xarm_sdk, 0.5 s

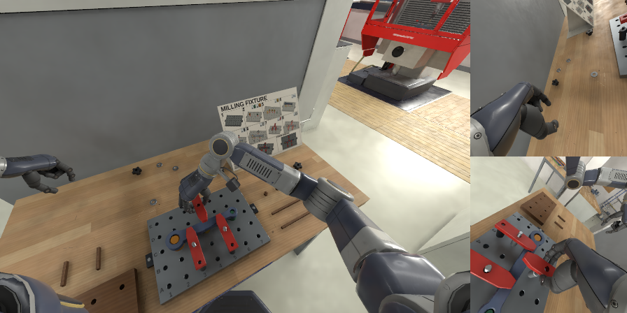R 390 121 970, 1 0 -100, -47 88 -1, 25, tips 15 26 124, 24 66 125, 7 66 126, -10 42 56, -22 41 51. L 430 544 1034, 0 0 -100, -90 43 0, 20, tips 15 -22 124, 15 -71 126, 6 -43 74, -10 -40 66, -21 -39 59. Base. Head 0 46. Camera 115 2 1482, 70 0 -72, 0 -100 0
right.set_servo_cartesian([390.1, 121.3, 970.5, -179.6, 0.7, -151.8])
right.set_gripper_position(219)
right.move_thumb(15.5, 26.4, 124.3)
right.move_index(24.3, 66.1, 125.0)
right.move_middle(6.9, 66.0, 125.7)
right.move_ring(-10.1, 42.3, 56.2)
right.move_little(-22.0, 41.5, 50.8)
left.set_servo_cartesian([430.1, 544.0, 1034.2, -179.8, 0.1, -115.6])
left.set_gripper_position(180)
left.move_thumb(15.2, -22.1, 123.9)
left.move_index(15.4, -71.5, 125.8)
left.move_middle(6.4, -43.4, 74.2)
left.move_ring(-10.0, -40.0, 66.0)
left.move_little(-21.1, -39.1, 59.4)
base.move(0.0, 0.0, 0.0)
head.move(-0.1, 45.7)

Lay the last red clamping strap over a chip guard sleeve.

right.set_servo_cartesian([390.5, 124.0, 963.2, -179.5, 0.9, -151.7])
right.set_gripper_position(87)
right.move_thumb(17.2, 47.1, 118.2)
right.move_index(22.9, 56.6, 122.2)
right.move_middle(6.1, 54.5, 121.3)
right.move_ring(-10.5, 41.8, 56.8)
right.move_little(-21.7, 41.5, 50.7)
left.set_servo_cartesian([429.9, 544.0, 1034.2, -179.8, 0.1, -115.6])
left.move_thumb(15.3, -22.0, 123.9)
left.move_index(15.4, -71.2, 125.8)
left.move_middle(6.4, -43.1, 74.2)
left.move_ring(-10.1, -40.2, 65.5)
left.move_little(-21.6, -39.3, 59.1)
base.move(0.1, 0.1, 0.0)
